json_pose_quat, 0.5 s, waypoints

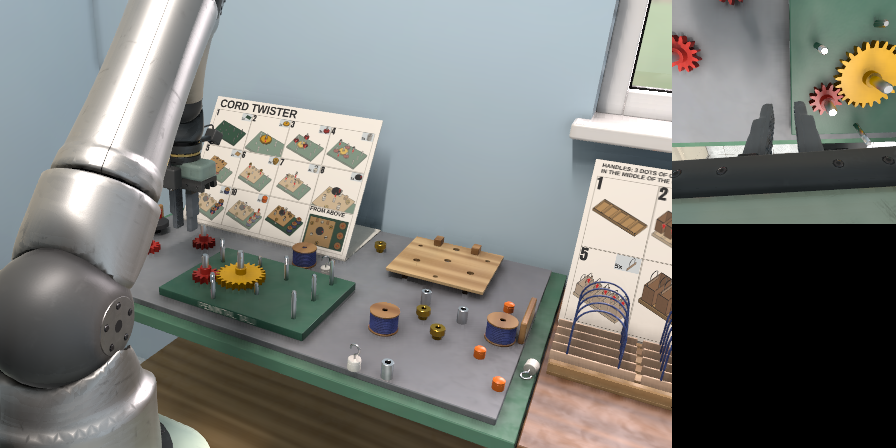R 540 291 120, 0 0 -100, 5 -100 0, 20. Base. Camera -250 -387 539, 84 40 -38, 44 -89 5
{"arm": {"position": [0.540, 0.291, 0.120], "rotation": [0.002, -1.000, -0.026, 0.001], "gripper": 0.020}, "base": [0.000, 0.000, 0.000]}

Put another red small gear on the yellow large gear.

{"arm": {"position": [0.586, 0.426, 0.101], "rotation": [-0.001, -1.000, 0.001, 0.002], "gripper": 0.030}}
